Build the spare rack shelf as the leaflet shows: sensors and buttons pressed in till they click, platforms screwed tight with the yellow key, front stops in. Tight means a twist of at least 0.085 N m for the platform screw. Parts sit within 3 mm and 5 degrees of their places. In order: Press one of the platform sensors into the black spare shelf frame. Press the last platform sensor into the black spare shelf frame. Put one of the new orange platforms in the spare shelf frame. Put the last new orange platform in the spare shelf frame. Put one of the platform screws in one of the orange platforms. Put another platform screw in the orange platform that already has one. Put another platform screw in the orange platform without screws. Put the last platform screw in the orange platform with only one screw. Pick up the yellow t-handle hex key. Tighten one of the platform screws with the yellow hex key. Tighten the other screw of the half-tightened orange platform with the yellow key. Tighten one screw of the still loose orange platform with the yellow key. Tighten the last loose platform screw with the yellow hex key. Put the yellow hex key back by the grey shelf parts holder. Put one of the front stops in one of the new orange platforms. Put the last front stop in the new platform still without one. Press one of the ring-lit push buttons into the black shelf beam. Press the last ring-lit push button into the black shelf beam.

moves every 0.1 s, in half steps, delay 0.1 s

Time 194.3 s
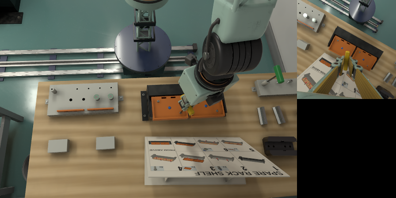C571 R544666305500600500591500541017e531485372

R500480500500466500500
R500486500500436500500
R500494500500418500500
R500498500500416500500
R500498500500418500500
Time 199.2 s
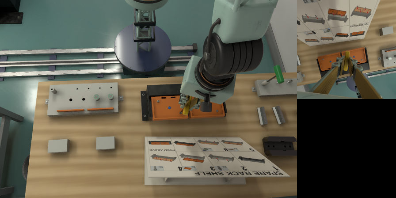C571 R544666305500600500404500527017e531485372

R500502500
R500496498
R500498498
R500500500500506500500
R500506500500534500500
R500506500500564500500
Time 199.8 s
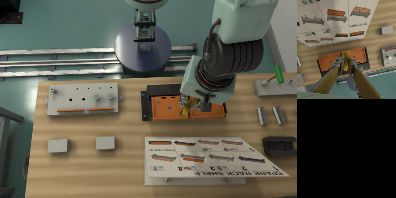C571 R544666305500600500405500531017e531485372

R500504500500582500500
R500504502500584500500
R500500502500584500500
R500500502500584500500
R500500498502586500500
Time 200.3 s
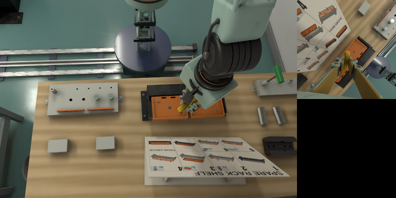C571 R544667305500600499450501587017e531485372

R500500500502566500500
R500500500502532500500
R500500502500508500500
R500500500
hold
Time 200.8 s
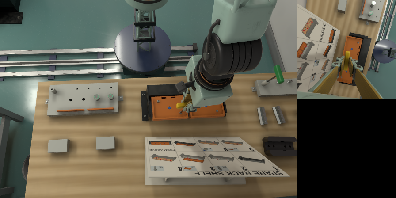C571 R544667305500600500486500599017e532486372

R500500500502518500500
R500500502500552500500
R500500502500578500500
R500500502500586500500
R500500500502586500500
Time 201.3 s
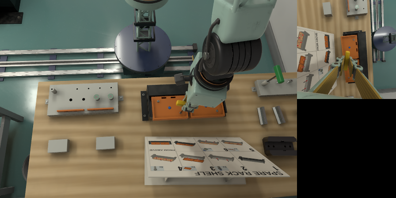C571 R544667305500600500525500597017e532486372

R500500500502586500500
R500500500502586500500
R500500500502586500500
R498500502500584500500
R498500502500586500500
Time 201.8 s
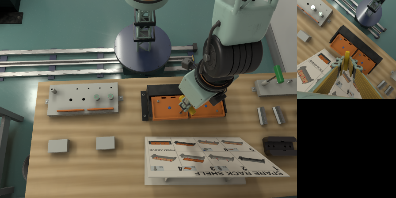C571 R544667305500600501586500552017e532486372

R498500500502586500500
R500500502502586500500
R502500500502586502500
R500500502500586502500
R500500500502586500500
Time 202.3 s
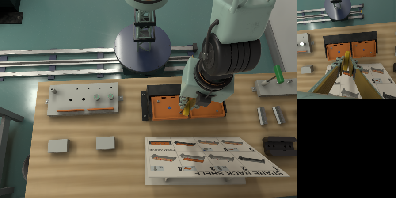C571 R544667305500600499597500476017e531486372

R500500500502586500500
R500500500502586500500
R500500502500586502500
R498500500502586500500
R500500502500586500500
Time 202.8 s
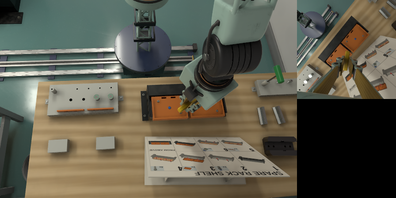C571 R544667305500600500553500415017e531486372

R502500502500586502500
R500500502500586502500
R500500500502586500500
R498500498504586499500
R500500500502586500500
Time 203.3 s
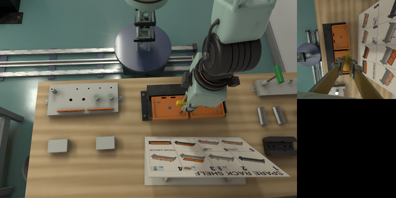C571 R544667305500600500478500403017e532486372

R500500500502586502500
R500500502500586502500
R500500502500586502500
R498500500502580500500
R498494500502548500500
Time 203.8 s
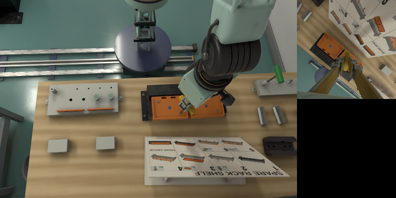C571 R544667305500600500416500446017e531486372

R498488500502506500500
R502488502500460502500
R502494500500430502500
R502500500500416502500
R500500502500416500500
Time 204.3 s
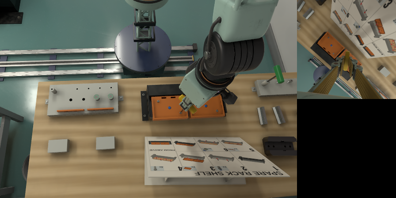C571 R544665305500600500428500431017e531485373

R498498500500416498500
R498500498500416498500
R500500500500416500500
R502500500500416500500
R500498502498416500500
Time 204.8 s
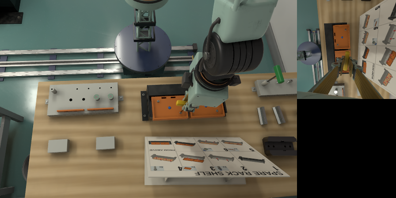C571 R544665305500600500496500400017e531485373

R500500500500414500500
R500500500500414500500
R500500500500414500500
R500500500500416500500
R500500500500416500500
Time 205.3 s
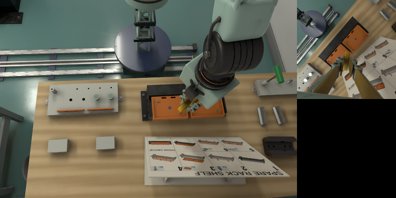C571 R544665305500600500567500426017e531485373

R500500500500414500500
R498500500500414500500
R498498500500414500500
R500500500500416500500
R500500500500414500500
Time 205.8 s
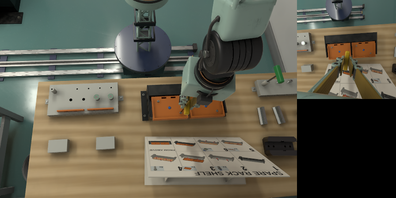C571 R544665305500600500600500494017e531485373

R500500500500414500500
R500498500500414500500
R500500498500416500500
R500500498500416500500
R500500500500414500500
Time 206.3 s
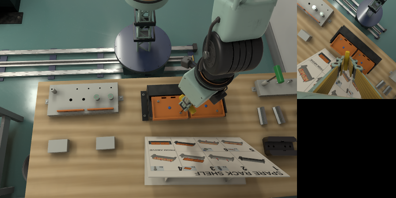C571 R544665305500600500576500565017e531485373

R500500500500414500500
R500500500500414500500
R500500500500414500500
R500500500500416500500
R500500502498416500500
